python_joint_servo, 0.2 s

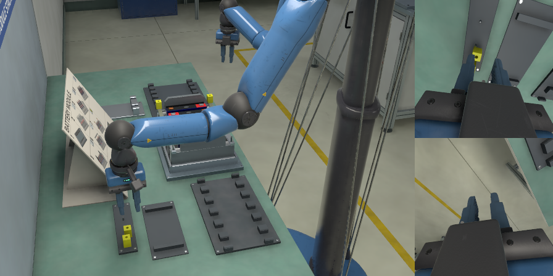R joints 48 6 105 0 -110 -134, 336 -499 117, 0 0 -100, 100 -8 0, 24. L joints 28 24 72 0 -96 -94, 521 453 79, -1 0 -100, -91 -41 1, 31. Torso joints 832. Base. Camera 206 1384 895, 10 -84 -53, -99 -11 0
right.servo_j([0.838, 0.097, 1.830, 0.004, -1.929, -2.330])
right.gripper.move(0.024)
left.servo_j([0.494, 0.422, 1.253, 0.000, -1.681, -1.645])
left.gripper.move(0.031)
torso.move(0.832)
base.move(0.000, 0.000, 0.000)

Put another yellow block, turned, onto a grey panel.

right.servo_j([0.839, 0.097, 1.828, 0.004, -1.928, -2.332])
left.servo_j([0.520, 0.458, 1.167, 0.003, -1.624, -1.715])
base.move(0.000, 0.000, -0.001)
